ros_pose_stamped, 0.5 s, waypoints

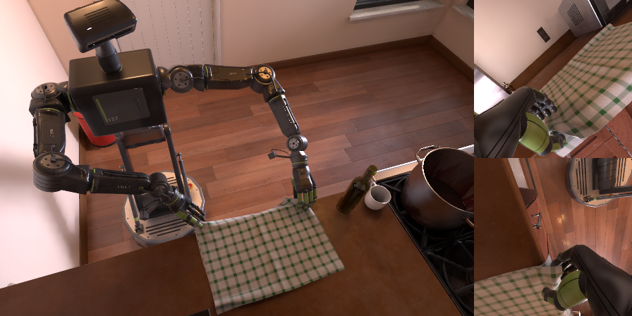R 504 166 945, 69 62 -38, -41 -9 -91, 26, tips 15 26 124, 21 67 126, 4 68 125, -13 68 122, -28 69 109. L 517 550 943, 36 -4 -93, -92 15 -36, 41, tips 15 -18 125, 21 -75 126, 4 -75 126, -12 -75 122, -28 -78 109. Camera 929 140 1946, -55 20 -81, 30 95 3
right_pose: {position: {x: 0.5035, y: 0.1655, z: 0.9452}, orientation: {x: -0.719, y: 0.413, z: -0.172, w: 0.532}}
right_gripper: {position: 0.0263}
right_thumb: {thumb_x: 0.0153, thumb_y: 0.0262, thumb_z: 0.1243}
right_index: {index_x: 0.0211, index_y: 0.0675, index_z: 0.1256}
right_middle: {middle_x: 0.0036, middle_y: 0.0676, middle_z: 0.1250}
right_ring: {ring_x: -0.0128, ring_y: 0.0676, ring_z: 0.1219}
right_little: {little_x: -0.0279, little_y: 0.0695, little_z: 0.1091}
left_pose: {position: {x: 0.5171, y: 0.5495, z: 0.9433}, orientation: {x: -0.639, y: 0.747, z: -0.134, w: 0.125}}
left_gripper: {position: 0.0414}
left_thumb: {thumb_x: 0.0148, thumb_y: -0.0185, thumb_z: 0.1246}
left_index: {index_x: 0.0210, index_y: -0.0747, index_z: 0.1259}
left_middle: {middle_x: 0.0036, middle_y: -0.0750, middle_z: 0.1256}
left_ring: {ring_x: -0.0124, ring_y: -0.0750, ring_z: 0.1217}
left_little: {little_x: -0.0276, little_y: -0.0779, little_z: 0.1093}

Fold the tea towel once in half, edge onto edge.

right_pose: {position: {x: 0.4893, y: 0.1628, z: 0.9444}, orientation: {x: -0.719, y: 0.413, z: -0.172, w: 0.532}}
right_gripper: {position: 0.0264}
right_thumb: {thumb_x: 0.0152, thumb_y: 0.0262, thumb_z: 0.1243}
right_index: {index_x: 0.0211, index_y: 0.0671, index_z: 0.1258}
right_middle: {middle_x: 0.0035, middle_y: 0.0677, middle_z: 0.1250}
right_ring: {ring_x: -0.0127, ring_y: 0.0672, ring_z: 0.1216}
right_little: {little_x: -0.0278, little_y: 0.0688, little_z: 0.1092}
left_pose: {position: {x: 0.5156, y: 0.5509, z: 0.9543}, orientation: {x: -0.639, y: 0.747, z: -0.134, w: 0.125}}
left_gripper: {position: 0.0411}
left_thumb: {thumb_x: 0.0149, thumb_y: -0.0184, thumb_z: 0.1245}
left_index: {index_x: 0.0210, index_y: -0.0748, index_z: 0.1258}
left_middle: {middle_x: 0.0035, middle_y: -0.0752, middle_z: 0.1256}
left_ring: {ring_x: -0.0124, ring_y: -0.0753, ring_z: 0.1217}
left_little: {little_x: -0.0275, little_y: -0.0780, little_z: 0.1093}
